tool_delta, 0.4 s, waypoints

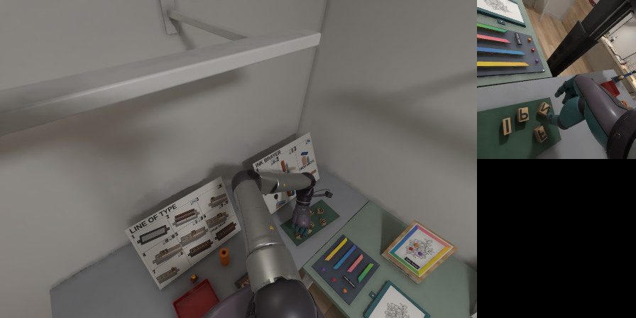R 287 894 475, 0 100 -1, -16 -1 -99, 25, tips 15 19 124, 15 75 126, 6 43 74, -10 40 66, -21 40 60. Base. Camera 968, 0 69 73, 100 0 0

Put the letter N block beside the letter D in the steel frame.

R499496543501500501501t500500500i500500500m500500500r500500499l500500500 B500500500
